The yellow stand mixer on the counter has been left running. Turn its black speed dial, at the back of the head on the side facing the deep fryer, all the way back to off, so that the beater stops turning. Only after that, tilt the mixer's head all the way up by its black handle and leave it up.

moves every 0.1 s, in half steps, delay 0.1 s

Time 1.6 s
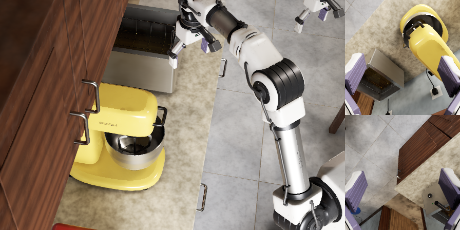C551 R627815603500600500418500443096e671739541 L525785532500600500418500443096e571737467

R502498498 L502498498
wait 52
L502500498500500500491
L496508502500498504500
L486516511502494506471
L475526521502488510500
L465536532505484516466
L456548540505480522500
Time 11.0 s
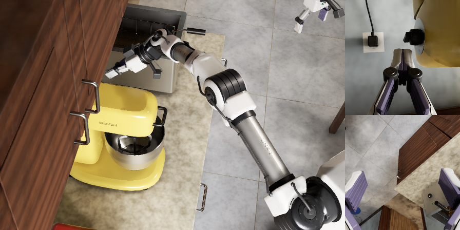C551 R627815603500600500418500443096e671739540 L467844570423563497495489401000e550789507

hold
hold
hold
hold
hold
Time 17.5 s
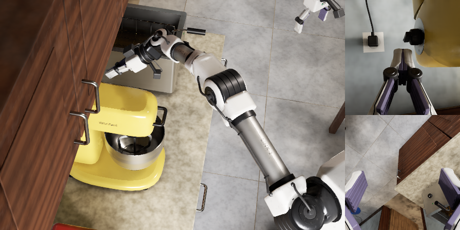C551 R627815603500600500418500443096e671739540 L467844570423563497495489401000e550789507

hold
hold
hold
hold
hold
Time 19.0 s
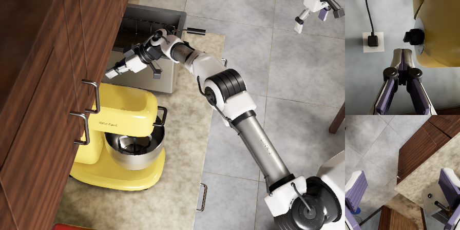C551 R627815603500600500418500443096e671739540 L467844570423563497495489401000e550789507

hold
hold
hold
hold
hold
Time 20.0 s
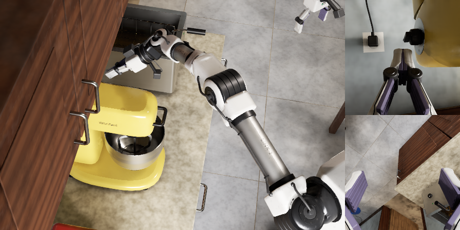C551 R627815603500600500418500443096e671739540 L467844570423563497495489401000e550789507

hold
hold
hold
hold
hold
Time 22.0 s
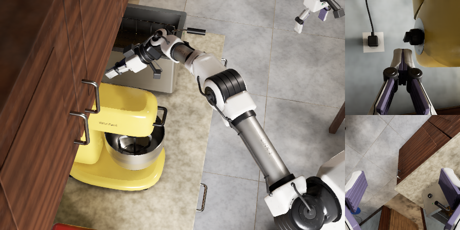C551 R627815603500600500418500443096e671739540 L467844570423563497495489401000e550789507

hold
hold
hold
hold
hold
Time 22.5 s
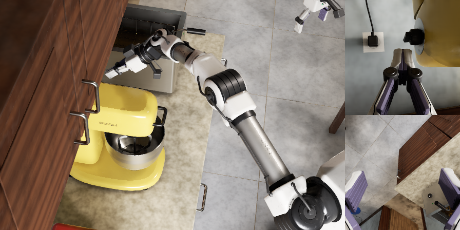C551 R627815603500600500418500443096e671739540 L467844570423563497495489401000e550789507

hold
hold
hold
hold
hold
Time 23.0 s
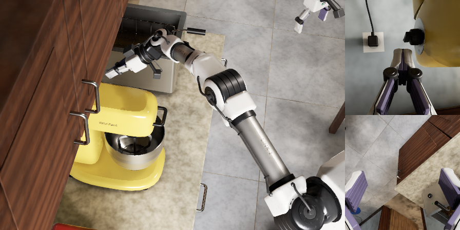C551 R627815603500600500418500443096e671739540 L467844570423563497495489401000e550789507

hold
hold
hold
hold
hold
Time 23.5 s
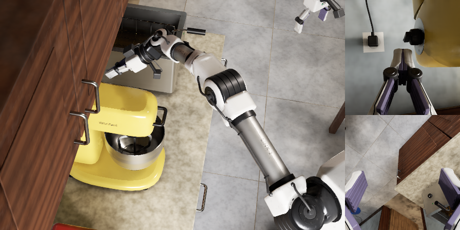C551 R627815603500600500418500443096e671739540 L467844570423563497495489401000e550789507

hold
hold
hold
hold
hold
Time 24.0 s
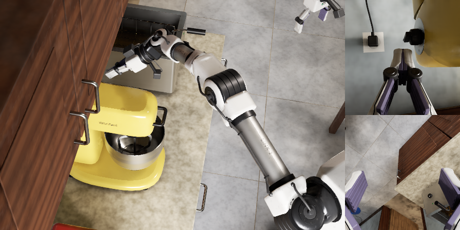C551 R627815603500600500418500443096e671739540 L467844570423563497495489401000e550789507

hold
hold
hold
hold
hold
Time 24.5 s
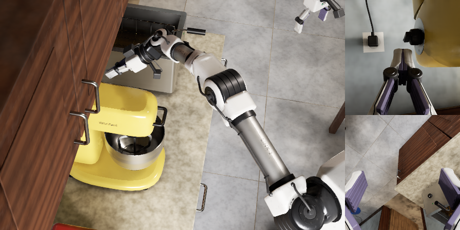C551 R627815603500600500418500443096e671739540 L467844570423563497495489401000e550789507

hold
hold
hold
hold
hold
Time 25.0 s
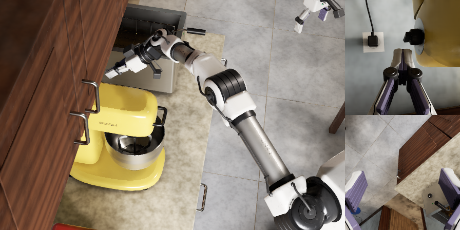C551 R627815603500600500418500443096e671739540 L467844570423563497495489401000e550789507

hold
hold
hold
hold
hold
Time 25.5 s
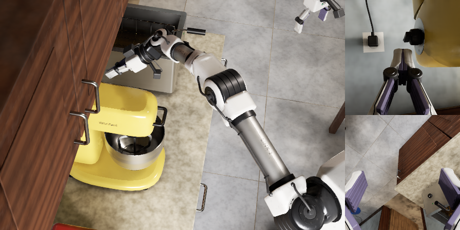C551 R627815603500600500418500443096e671739540 L467844570423563497495489401000e550789507

hold
hold
hold
hold
hold
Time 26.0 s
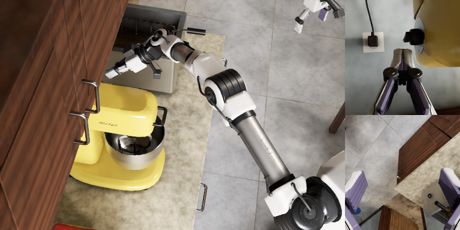C551 R627815603500600500418500443096e671739540 L467844570423563497495489401000e550789507

hold
hold
hold
hold
hold
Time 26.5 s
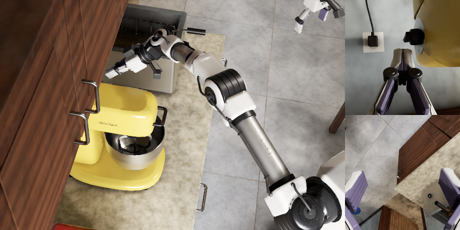C551 R627815603500600500418500443096e671739540 L467844570423563497495489401000e550789507

hold
hold
hold
hold
hold
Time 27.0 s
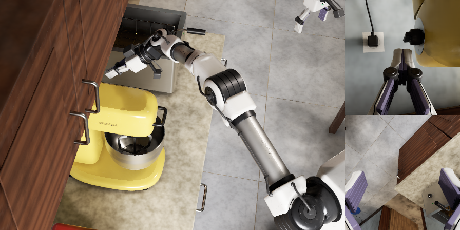C551 R627815603500600500418500443096e671739540 L467844570423563497495489401000e550789507

hold
hold
hold
hold
hold
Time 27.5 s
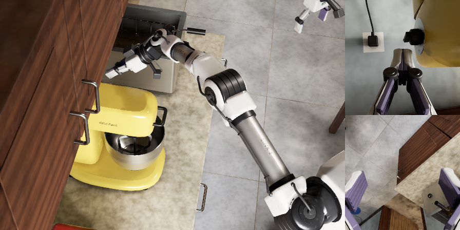C551 R627815603500600500418500443096e671739540 L467844570423563497495489401000e550789507

hold
hold
hold
hold
hold
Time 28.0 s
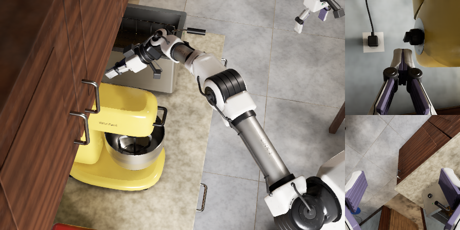C551 R627815603500600500418500443096e671739540 L467844570423563497495489401000e550789507

hold
hold
hold
hold
hold
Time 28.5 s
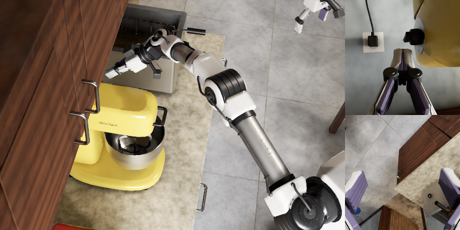C551 R627815603500600500418500443096e671739540 L467844570423563497495489401000e550789507

hold
hold
hold
hold
hold
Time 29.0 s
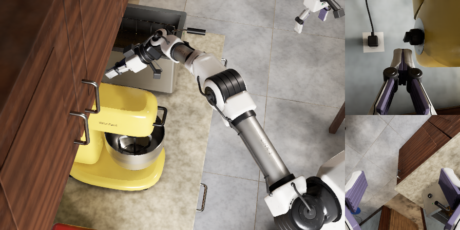C551 R627815603500600500418500443096e671739540 L467844570423563497495489401000e550789507

hold
hold
hold
hold
hold
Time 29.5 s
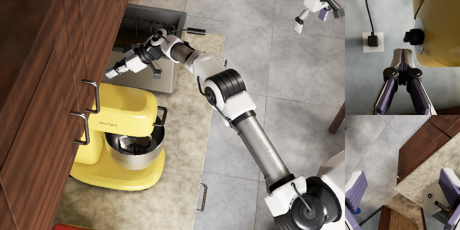C551 R627815603500600500418500443096e671739540 L467844570423563497495489401000e550789507

hold
hold
hold
hold
hold
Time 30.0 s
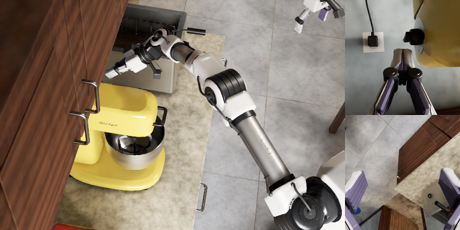C551 R627815603500600500418500443096e671739540 L467844570423563497495489401000e550789507

hold
hold
hold
hold
hold
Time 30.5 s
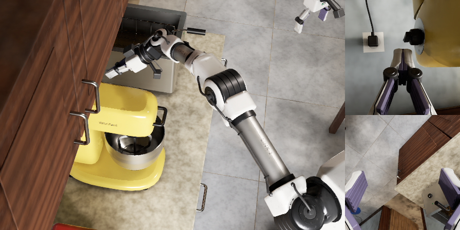C551 R627815603500600500418500443096e671739540 L467844570423563497495489401000e550789507

hold
hold
hold
hold
hold
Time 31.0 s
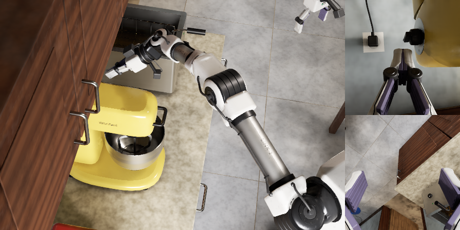C551 R627815603500600500418500443096e671739540 L467844570423563497495489401000e550789507

hold
hold
hold
hold
hold
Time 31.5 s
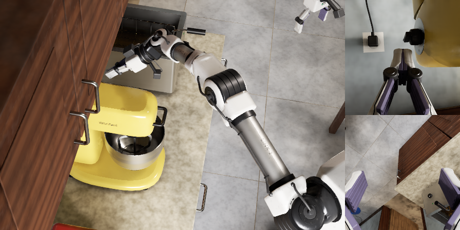C551 R627815603500600500418500443096e671739540 L467844570423563497495489401000e550789507

hold
L496506494
L490514492
L482522489
L480524489
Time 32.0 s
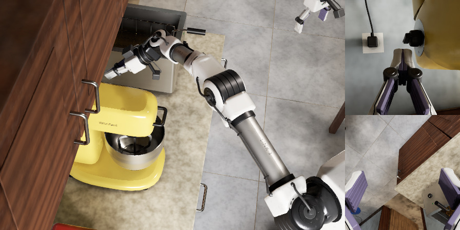C551 R627815603500600500418500443096e671739540 L466846570423563497495489401000e549790507

L480524489
L483522489
L488516491
L492512494
L494510496
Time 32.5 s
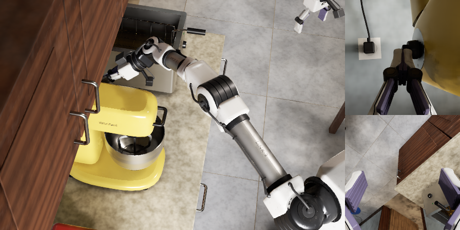C551 R627815603500600500418500443096e671739540 L460852568423563497495489401000e546796506

L496510498
L496510498
L498512496
L500512494
L500512494
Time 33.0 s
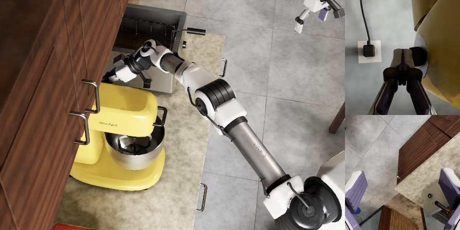C551 R627815603500600500418500443096e671739540 L459855569423563497495489401000e544800507

L502514494
L500514494
L498514496
L494512496
L492508496
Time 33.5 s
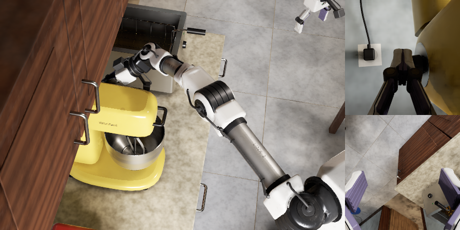C551 R627815603500600500418500443096e671739540 L458858569423563497495489401000e544803507

L490508494
L492508494
L492508494
hold
hold
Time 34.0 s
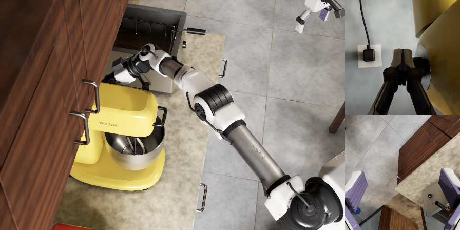C551 R628815603500600500418500443096e671739541 L458859569422563497495489401000e543806508

L502498496
L512488495
L528474499504500496500
L544460500510498492500
L554460504517498485500
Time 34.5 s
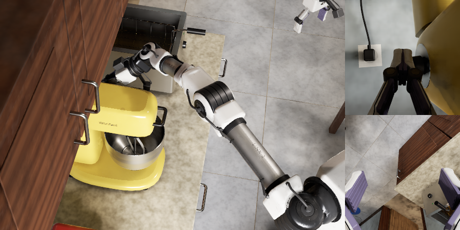C551 R626815604500600500418500443096e671739541 L459858569423564497495490401000e545801507

L556466504523498481500
L556474506527498477500
R498500498 L558480507529498475500
L564484505531498475500
R500500498 L570484503531500475500
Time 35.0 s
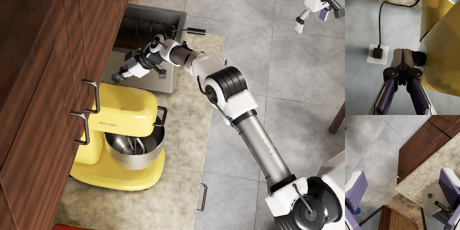C551 R627815603500600500418500443096e671739540 L473850572434575509497510401000e550782504

L576484497531500475500
L578488493531500475500
L582492488533500477500
L581496484533500479514
L579502479533500479506
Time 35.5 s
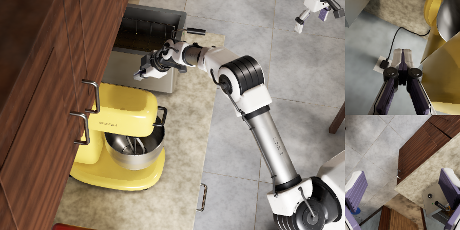C551 R627815603500600500418500443096e671739540 L491847571450581531502537407000e557765496

L575506473533498481510
L565506469531496485500
L557506470525496487500
L551510470523496487506
L550514462528494489500
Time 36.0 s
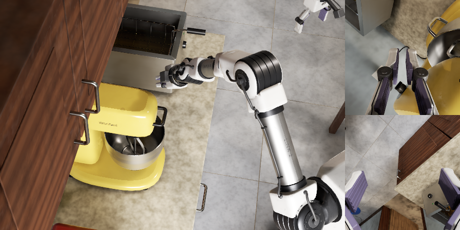C551 R627815603500600500418500443096e671739540 L509848566460576551511559420010e565754489

L550518450534490491507
L546514446536486492500
L540508448534486495506
L532506449534484497500
L522508449534482499500
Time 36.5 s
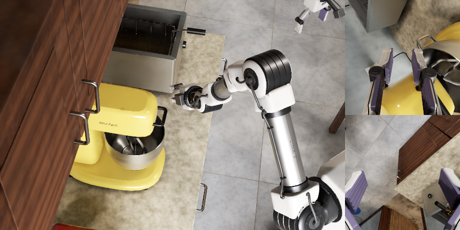C551 R627815603500600500418500443096e671739541 L520851555460563566522577440030e569749486

L512508447532478501500
L502506448530478503500
L494504448530476507500
L488506448528476509500
L484506453525476513500
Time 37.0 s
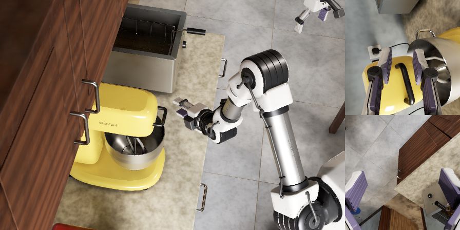C551 R627815603500600500418500443096e671739541 L523852542446543573530590469030e567752489

L482506459521478513500
L482508465519480513500
L485508469515482511500
L487508475512486509500
L489506480508490508500
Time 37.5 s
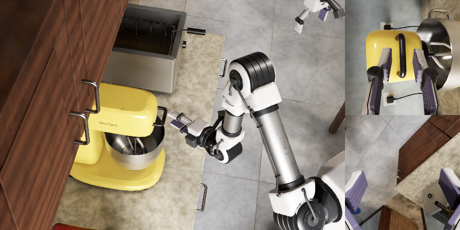C551 R627815603500600500418500443096e671739541 L518854532431525568524596490030e562762496

L491504486506492506500
L496502490504494504500
hold
hold
hold
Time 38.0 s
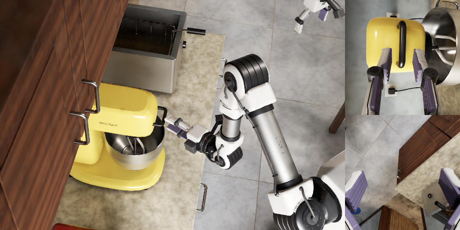C551 R627815603500600500418500443096e671739540 L516855529426518564521598496030e560767499

hold
hold
L500500500
hold
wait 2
L492500506500500502503
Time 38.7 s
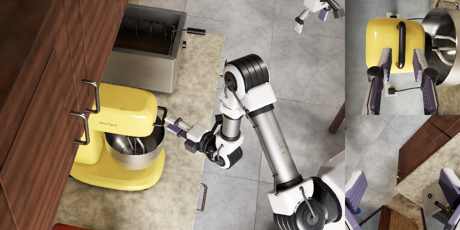C551 R627815603500600500418500443096e671739541 L516855530426518564521598496030e560767499

L485502515500498502496
L479504521
L481504523500498500492
L487502517
L492500510
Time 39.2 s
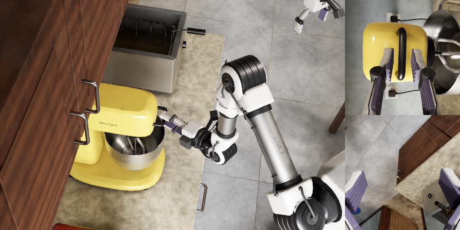C551 R627815603500600500418500443096e671739541 L512856534425518563520598496025e558768499

L496498504
hold
hold
L502500498500500500483
hold
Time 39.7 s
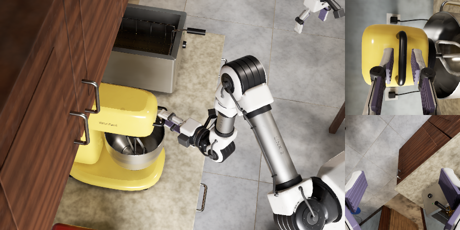C551 R627815603500600500418500443096e671739540 L511856535425518563520598496025e558768499

hold
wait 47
L502498498
L500492498
L498482498500500498500
L494464498500500496500
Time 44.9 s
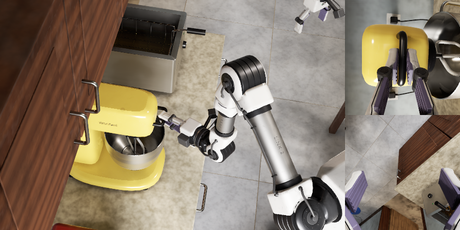C551 R627815603500600500418500443096e671739541 L511856536425518563520598496011e558768499

L490450498500500496500
L484438501500500496500
L480430501500500494500
L474426501502500494490
L470426501502500494500
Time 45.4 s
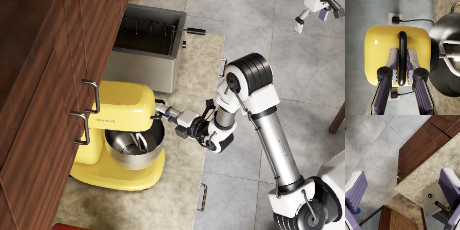C551 R627815603500600500418500443096e671739540 L508846536426523563526596495011e560756489

L466428503502500494500
L462428504502498494500
L460430504502498494500
L456430504502498494500
L452432504502500494500
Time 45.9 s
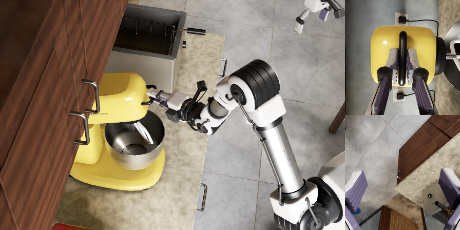C551 R627815603500600500418500443096e671739541 L501830537428530563533594493011e558744471

L450436504502500494500
L450434504502498494500
L448438504502498496500
L444440504502500496500
L444444504504500496500
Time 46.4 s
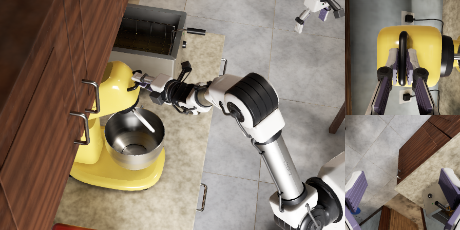C551 R627815603500600500418500443096e671739541 L489815539430536562540591492010e554740456

L446450502502498496500
L452456502502498496500
L460464502
L470472499504498500500
L482480497504498500500
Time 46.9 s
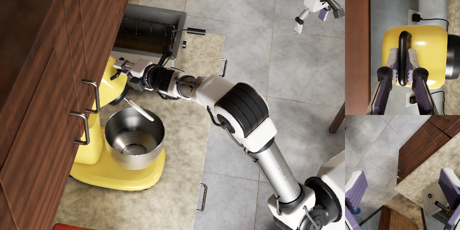C551 R627815603500600500418500443096e671739541 L477805542433541562546588491010e549741450

L490484496
hold
hold
hold
L504494496500500500500
